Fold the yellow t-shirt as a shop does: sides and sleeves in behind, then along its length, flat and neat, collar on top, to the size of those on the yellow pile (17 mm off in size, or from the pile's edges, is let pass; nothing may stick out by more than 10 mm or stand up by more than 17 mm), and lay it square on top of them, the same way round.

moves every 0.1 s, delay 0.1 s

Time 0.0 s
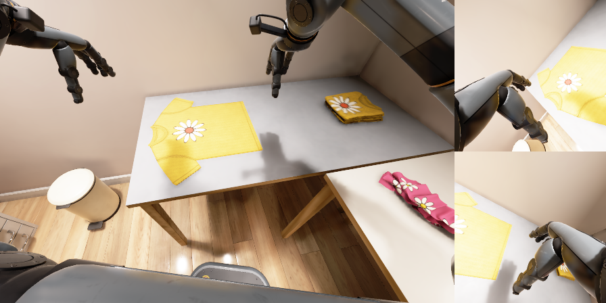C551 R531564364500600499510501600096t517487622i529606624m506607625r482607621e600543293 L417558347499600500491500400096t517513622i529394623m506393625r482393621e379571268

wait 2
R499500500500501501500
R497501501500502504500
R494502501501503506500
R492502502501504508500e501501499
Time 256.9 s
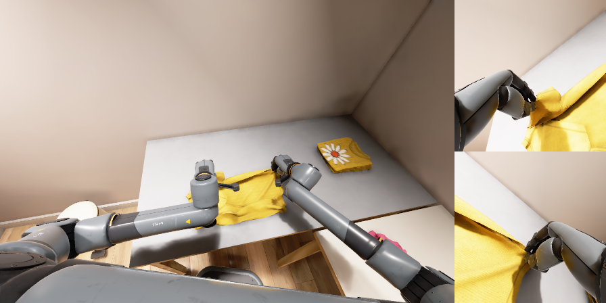C551 R554669356497598517481482596000t518542621i524557624m506557623r487554621e600609246 L482650335497598519519519404000t517457622i524443624m506445624r487448621e404607269

R501500496507500501500 L502506488505500501500
R501501496507500501500 L502507488505500501500m500502499e500502496
R501502495507500501500 L502509488506500501500
R501502495507500501500 L502510488506500501500
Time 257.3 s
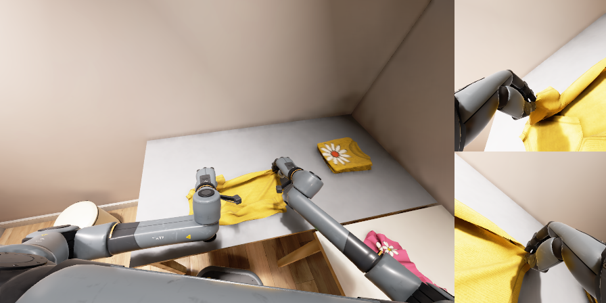C551 R554668355494596527481473594000t518542621i524557624m506557623r487554621e598612240 L483652330495596526519527405000t517457622i524443624m506445624r487448621e404608267

R500502495507500501500 L502511488506500501500
R501501496507500501500 L502512488506500501500
R501502496507500502500 L502512489505500501500
R501503496506500502500 L502511490505500501500
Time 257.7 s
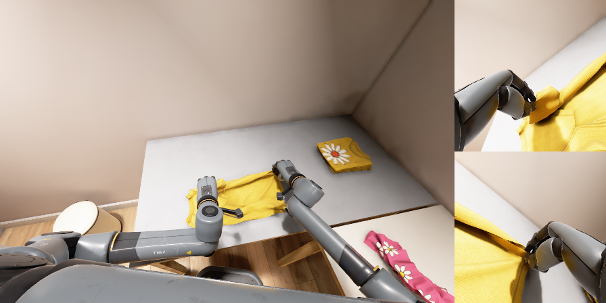C551 R555669353493593537481463591000t518542621i524557624m506557623r487554621e593616232 L484657325493593535518536408000t517457622i524443624m506446623r487448621e405610263

R501502496505500501500 L501512491504500501500
R501502496505500501500 L501512492504500501500
R500502497505500501500 L501510493504500501500
R500502497505500501500 L502510493504500501500
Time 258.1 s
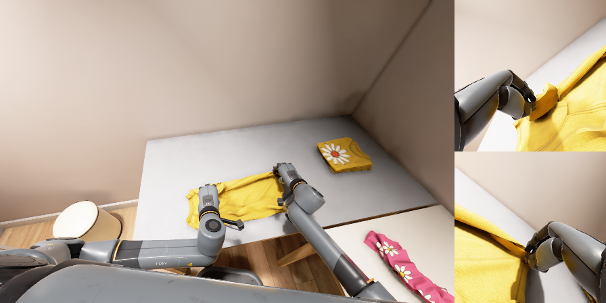C551 R555669352491589544482455587000t518542621i524557624m506557623r487554621e587619227 L485661321492591541518542411000t517457622i524443624m506446623r487448621e406612261

R501501497505500500500 L502510493503500501500e504502500
R501502497504500500500 L501510494503500501500
R500501498503500501500 L500507497502500500500
L500504498
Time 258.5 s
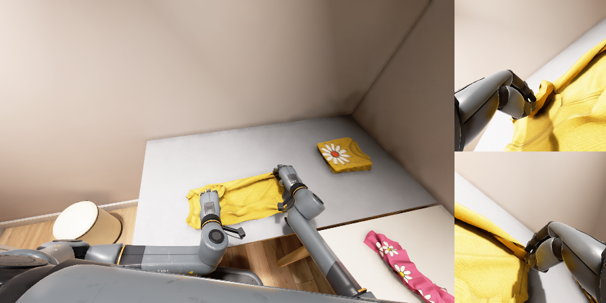C551 R555670351490586550482449584000t518542621i524557624m506557623r487554621e580621223 L486666319491588546517547413000t517457622i524443624m506446623r487448621e408613260

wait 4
R500500500
hold
hold
L500500499
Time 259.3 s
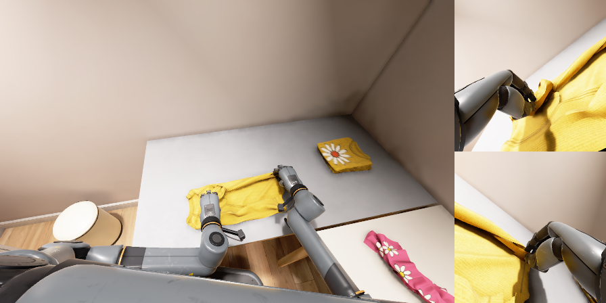C551 R555670351490585551483448583000t518542621i524557624m506557623r487554621e579622222 L486667318491588547517547414000t517457622i524443624m506446623r487448621e408614260

R500500499499500500500 L500500496499501500500
R501500498 L500501494
R501500498499500499500 L501501494499501500500
L501500494498501500500
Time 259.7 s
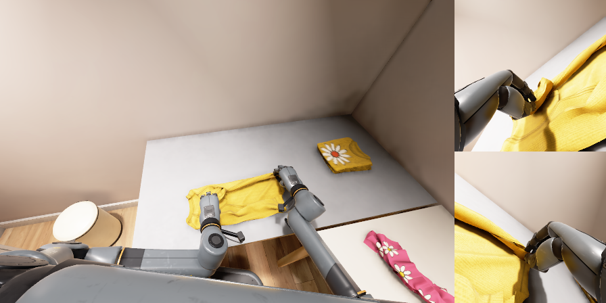C551 R555670350490586550483449584000t518542621i524557624m506557623r487554621e580621222 L486667316491588546516547413000t517457622i524443624m506446623r487448621e408613259

R500499499499500500500 L501500494
R501499499 L501500494499501499500
R501500498499500500500 L501500494498501499500
L500500494498501500500
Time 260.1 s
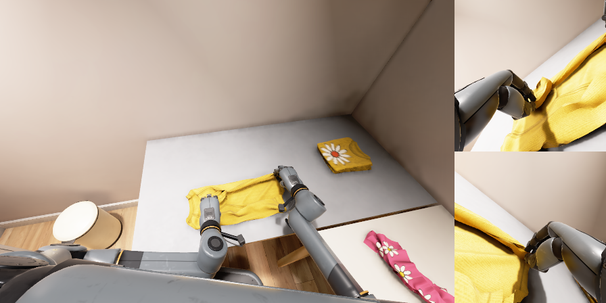C551 R556670350490586549483450585000t518542621i524557624m506557623r487554621e581621222 L486667314493590544515545412000t517457622i524443624m506446623r487448621e407613258

R501500498499500500500 L500501494499501500500
L501501495499501500500
R500500499499500500500 L501500495498501500500
R500500499 L501500494498501500500
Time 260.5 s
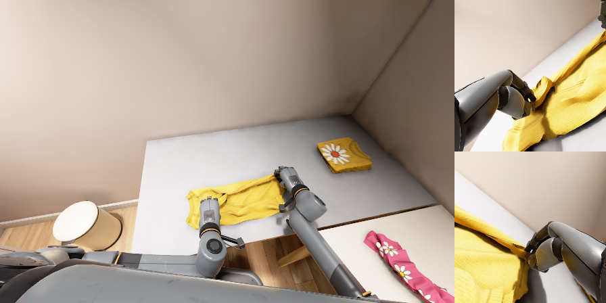C551 R556670349490587548483451585000t518542621i524557624m506557623r487554621e583620222 L487667311493591542514542411000t517457622i524443624m506446623r487448621e407613257

R501499498499500499500 L500500494499501500500
L500500496499501500500
hold
hold
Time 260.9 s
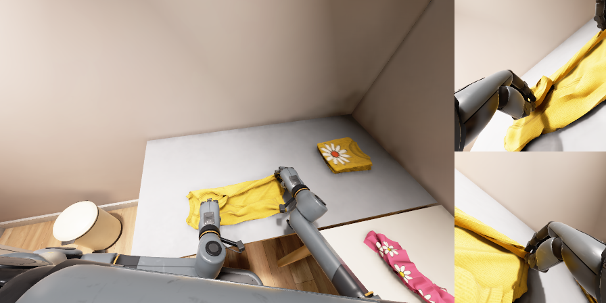C551 R556670348491588547482452586000t518542621i524557624m506557623r487554621e584620222 L487667309494591540513541410000t517457622i524443624m506446623r487448621e406613257

hold
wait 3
R500500501 L499500504501500500500
L499501508502500500500
R499501502501500501500 L498501510503500500500
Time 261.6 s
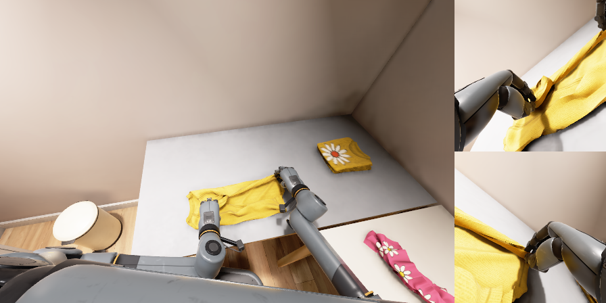C551 R556670349491588547482452586000t518542621i524557624m506557623r487554621e584620222 L486667311494591541513541410000t517457622i524443624m506446623r487448621e406613257

L498501509503500500500e500498507
L498501507
R500500501 L499501506501500500500
R500500501501500500500 L499501505501500500500
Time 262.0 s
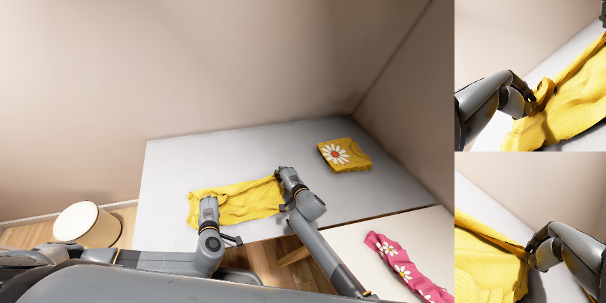C551 R556671349490587548483451585000t518542621i524557624m506557623r487554621e583620222 L486668314494590544513544411000t517457622i524443624m506446623r487448621e406612259

L500500504502500500500
L499500503
hold
L500500501
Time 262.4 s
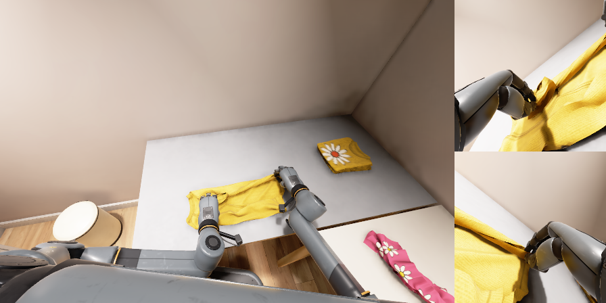C551 R556671349490587549483450585000t518542621i524557624m506557623r487554621e582620222 L485668316494589546513546412000t517457622i524443624m506446623r487448621e406612260

Lt501495498
Lt501497499i500504499m500499500
R500500499 L500499498t500498499
R500499498t500502500i500497499m500500501r500501500 L501499497t500501500i500502499m500498500r500498500
R501499497t500495502i500502501m500503501r499505500 L501499496t500505501i500499500m500497501r499494500
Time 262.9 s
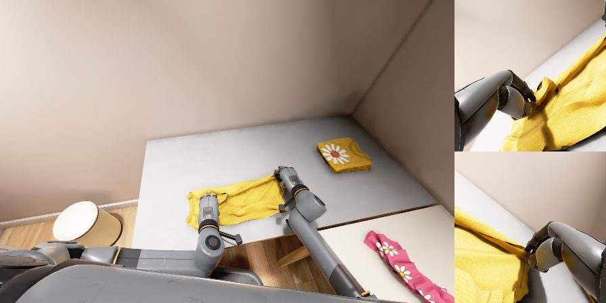C551 R556671349490587549483450585000t518542621i524557624m506557623r487554621e582620222 L485668315494589546513546412000t517458622i524443624m506445623r487448621e406612259

R502499496499500500500t499487502i501507501m500508501r499508499 L501499496t500513502i501492501m500491501r499489500
R501498495t499490502i500504501m500504501r499506500 L501498495t500509502i500495501m500495501r499493500
R501498495499500500500t499488501i501508500m500507500r499509500 L501498495t500511501i501492500m500492500r499491500
R501498496498500499500t500497500i500502500m500501500r500504500 L500497495t500503500i500498500m500498500r500497500
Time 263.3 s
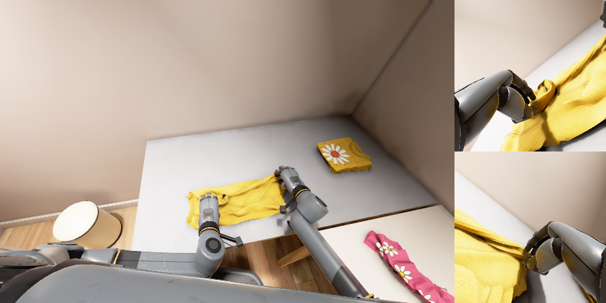C551 R556670347490587548483451585014t517532623i525562625m506563625r486561621e583620220 L486667314494589546513546412013t517468624i525438625m506438624r486439621e406612259

R502495496497500499500t500494500i501506500m500505500r499507500 L500495495499500500500t500506500i501494500m500494500r499493500
R504492497496500500500t500499500i500502500m500502500r500502500 L500492495497501500500t500502500i500498500m500498500r500498500
R506489497495500499500t500496500i500504500m500504500r500504500 L500488495495501500500t500505500i500496500m500496500r500496500
R507486497493500499500i500502500r500501500e534481510 L499485495494502499500t500502500i500498500
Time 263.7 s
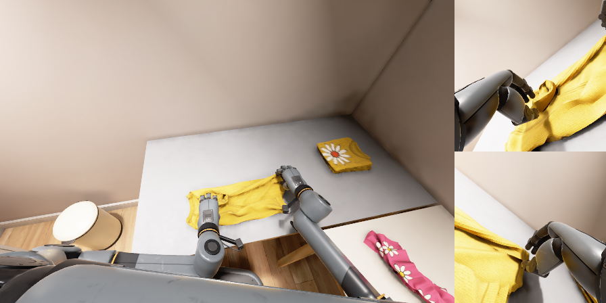C551 R558668346491590544482456588024t516527623i525567625m506567625r486568621e589617220 L486665311494590543512543411023t517473624i525433625m506433624r486433621e405612258

R507485498492500499500t500497500i500502500m500502500r500502500e536478513 L498485496493502499500t500503500i500498500m500497500r500498500
R507487499492500498500e531478515 L497486497493502499500i500499500
R507489501493500498500m500501500e525480515 L495488499494502500500m500499500
R506491502494500499500e520482515 L493490500494502500500
